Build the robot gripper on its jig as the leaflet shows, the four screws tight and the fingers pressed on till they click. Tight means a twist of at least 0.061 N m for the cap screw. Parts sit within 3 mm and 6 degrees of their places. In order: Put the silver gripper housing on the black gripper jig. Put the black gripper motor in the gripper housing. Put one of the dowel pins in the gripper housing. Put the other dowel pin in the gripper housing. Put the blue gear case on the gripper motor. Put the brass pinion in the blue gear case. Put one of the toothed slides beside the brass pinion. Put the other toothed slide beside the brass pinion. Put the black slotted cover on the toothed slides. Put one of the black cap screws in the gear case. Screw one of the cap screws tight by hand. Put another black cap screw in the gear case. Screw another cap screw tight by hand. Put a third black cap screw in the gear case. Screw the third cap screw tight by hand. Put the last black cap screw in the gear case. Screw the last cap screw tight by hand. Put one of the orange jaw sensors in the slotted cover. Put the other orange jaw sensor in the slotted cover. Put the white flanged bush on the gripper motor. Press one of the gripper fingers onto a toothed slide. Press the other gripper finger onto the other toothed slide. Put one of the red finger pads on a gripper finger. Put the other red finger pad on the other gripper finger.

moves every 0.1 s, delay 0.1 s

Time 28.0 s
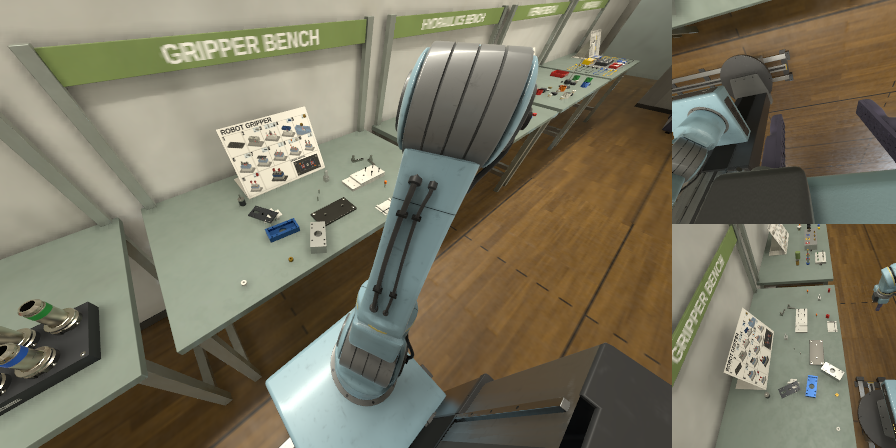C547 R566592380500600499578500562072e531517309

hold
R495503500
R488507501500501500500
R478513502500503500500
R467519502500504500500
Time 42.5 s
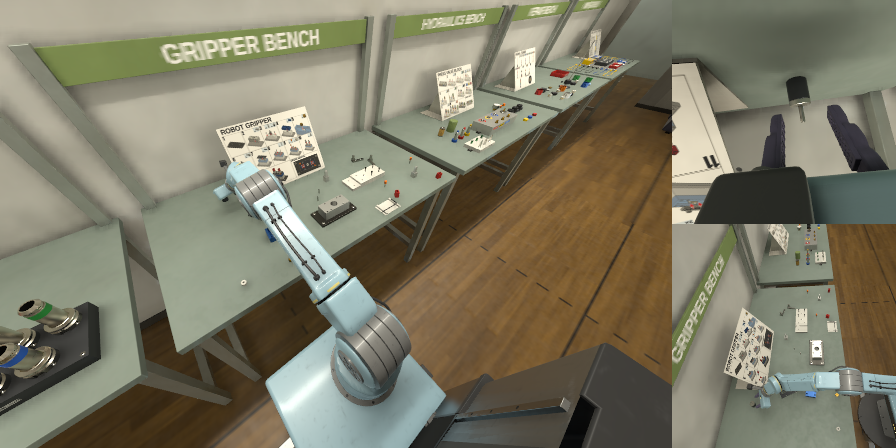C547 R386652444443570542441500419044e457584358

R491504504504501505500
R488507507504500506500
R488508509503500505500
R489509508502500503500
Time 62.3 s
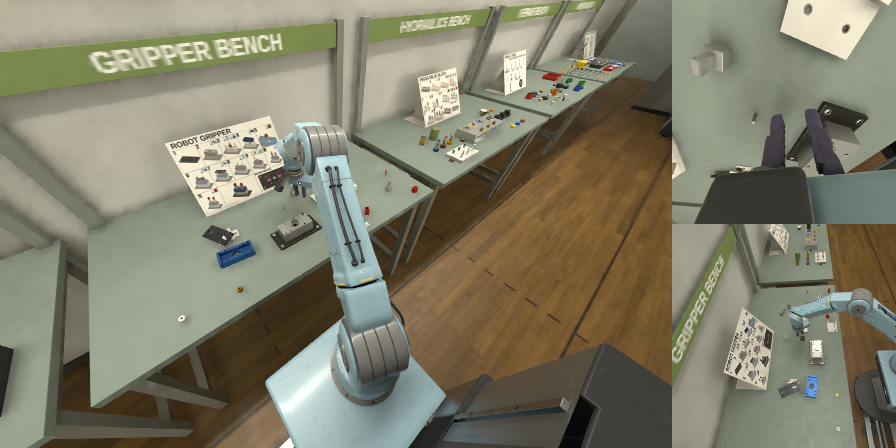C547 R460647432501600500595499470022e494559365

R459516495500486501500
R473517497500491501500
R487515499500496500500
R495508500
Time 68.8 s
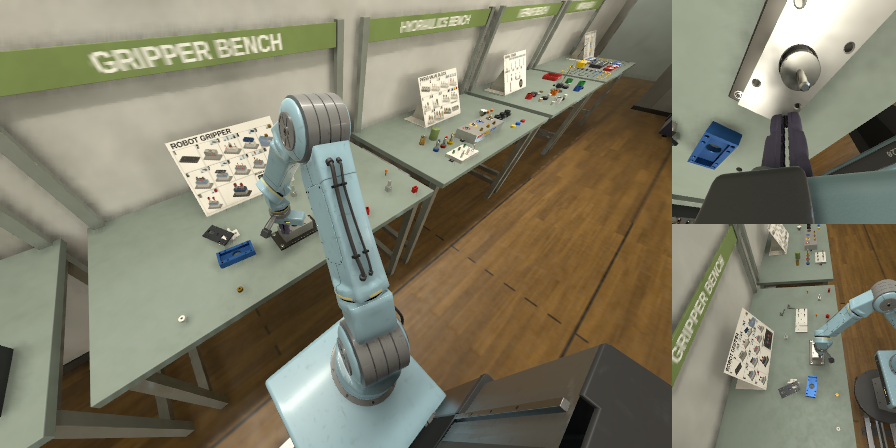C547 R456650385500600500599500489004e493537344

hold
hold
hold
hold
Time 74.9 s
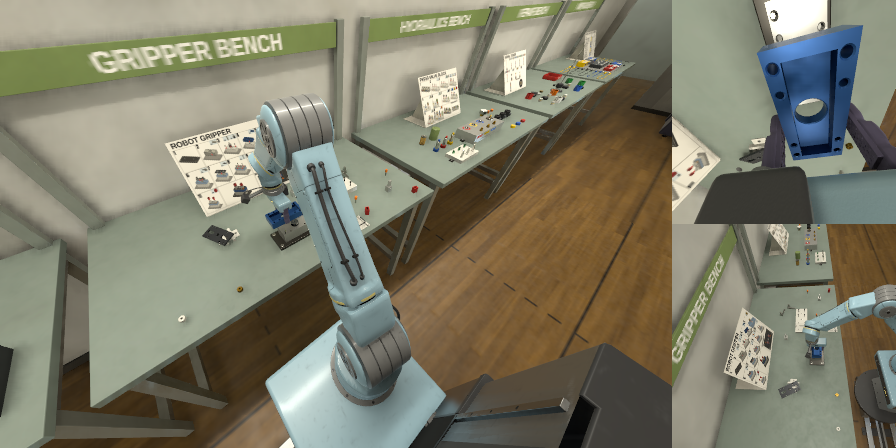C547 R454637398500600500561500420055e488537341

R506515504
R502515501
R500509499
hold
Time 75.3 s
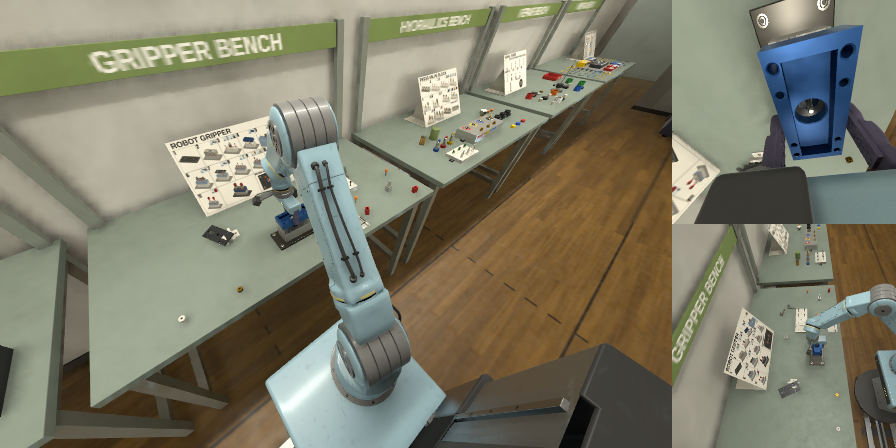C547 R458644401500600500561500421055e488540345

hold
hold
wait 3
R500500500499500499500
R500501500
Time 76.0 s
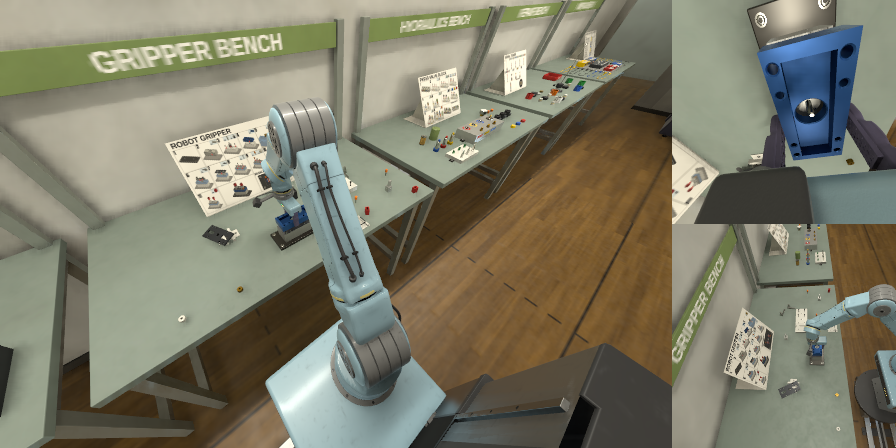C547 R458644400500600500561500421055e488540345

R500502500
R500502500
R500502500
R500502499
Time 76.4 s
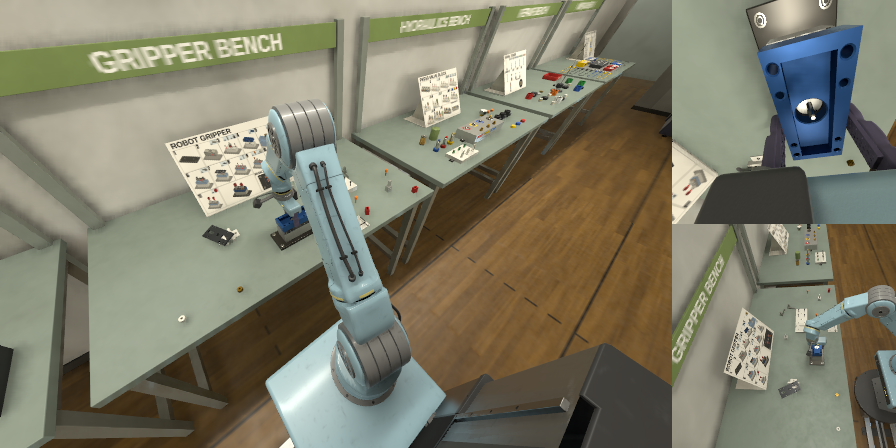C547 R458646401501600500561499421055e488541346

R500502499
R500502500
R500502500500499499500
R500502500
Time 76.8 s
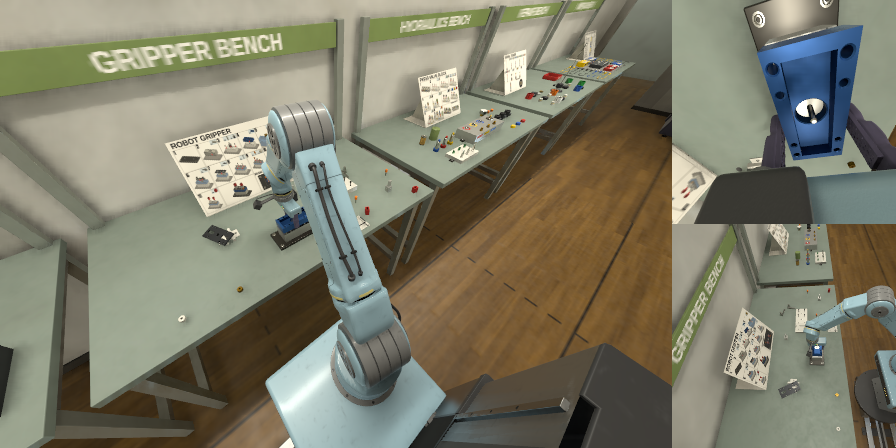C547 R458647400501600499561499421055e487541346

R500503500
R500503500
R500502500
R500502500
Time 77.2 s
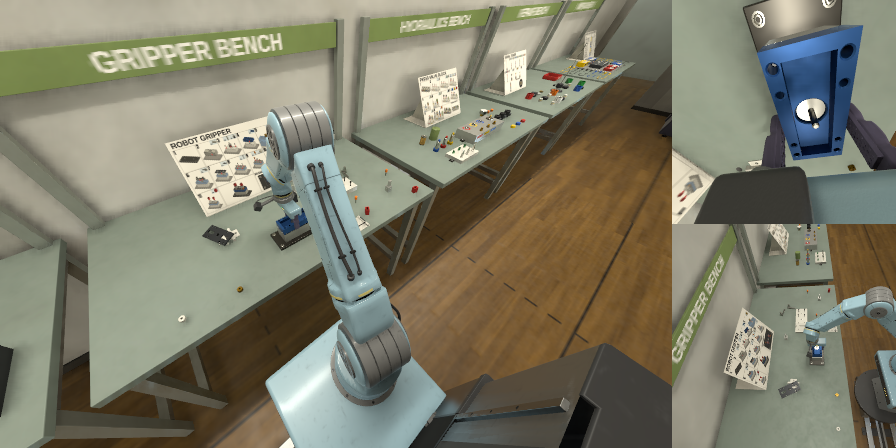C547 R458648400502600500561499421055e487542347

R500502500
hold
R500501500
hold
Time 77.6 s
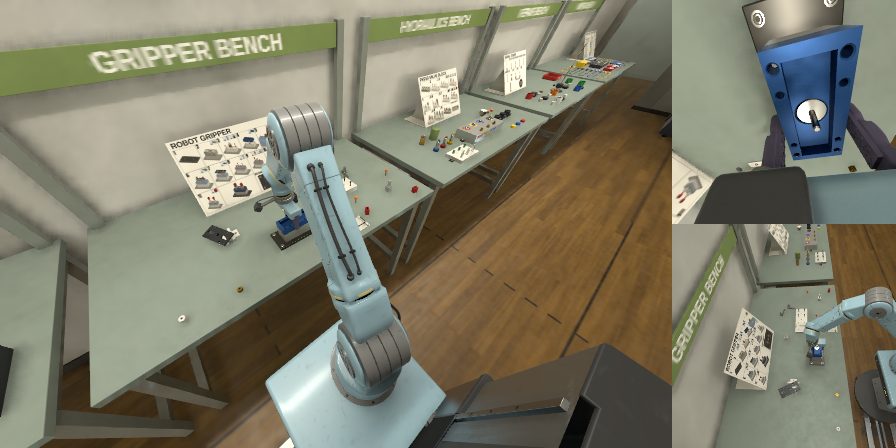C547 R458649400501600500561499421055e486542347

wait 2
R500500500
R500500500500500500514
R500500500500500500510
hold
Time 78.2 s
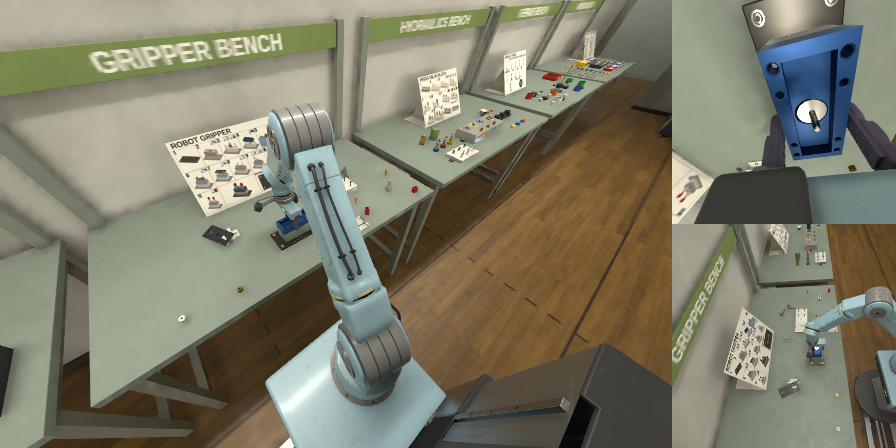C547 R458649400501600499561499421060e487542347

hold
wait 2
R500499500
R500497501
R499490501
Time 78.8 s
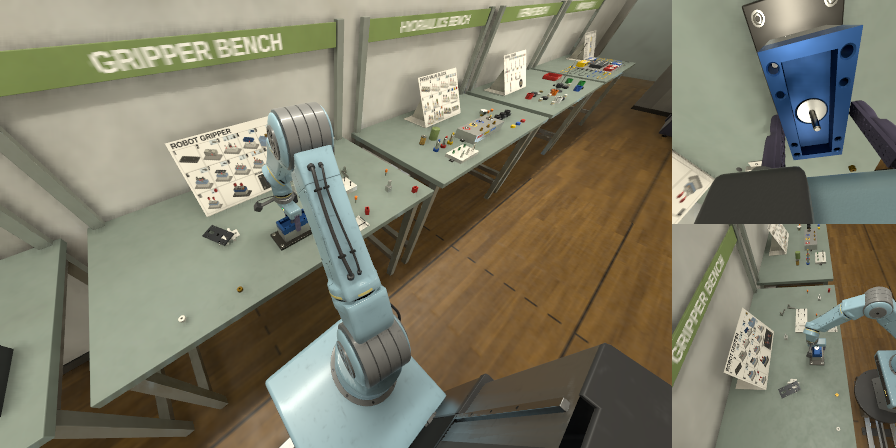C547 R458649401501600499561499421065e486542347

R499483500
R499480497
R497481494500498500465
R490488482500493500500
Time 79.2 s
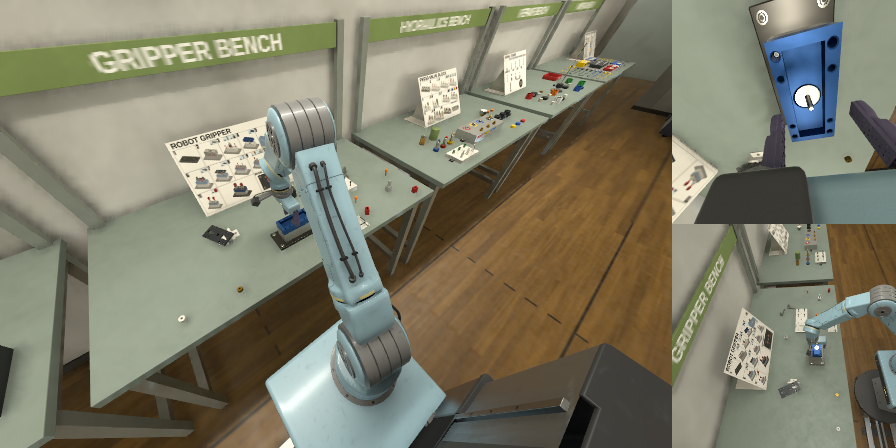C547 R457642400501600499562499421065e487539344

R484495469500487500500e500489485
R478502457500480500500e498489483
R474506451500473500500e495491483
R472509448500468500500
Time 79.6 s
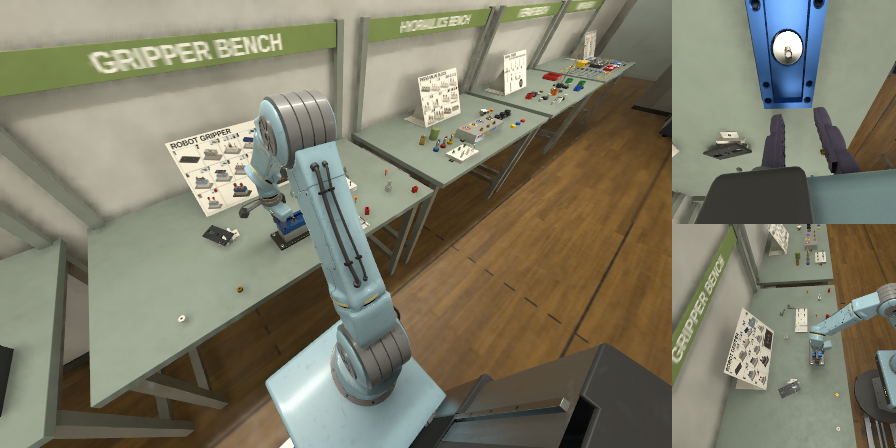C547 R449640385501600500579499439030e487535338

R473510448500466500500
R473510447500464500500
R473510447499464500500
R473512448499465500500
